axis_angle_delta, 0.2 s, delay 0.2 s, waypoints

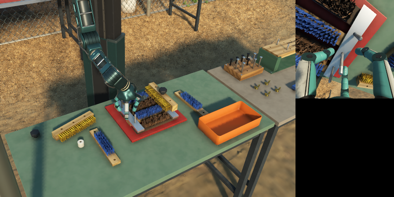R 241 335 65, 0 0 -100, 82 -57 0, 63, tips 0 -40 153, 35 20 153, -34 20 152. Base. Camera 1285 863 1044, -74 -30 -61, -40 92 4

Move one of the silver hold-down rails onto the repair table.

position: -0.1 0.0 -2.4; rotation: 0.54 -0.49 0.68 0.1; gripper: 5.3; thumb: 0.0 0.2 0.0; index: -0.3 -0.1 0.0; middle: 0.2 -0.1 0.0
base: 0.0 0.1 0.0
